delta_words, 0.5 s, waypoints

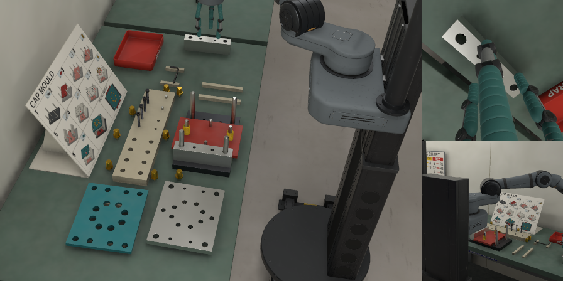R 40 1212 1844, 0 100 -1, -12 -1 -99, 68. Base. Camera 1304, 3 70 72, 100 -4 0

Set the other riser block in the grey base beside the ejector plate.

R left 6 down 42 near 1 tipaway 0 B500500500
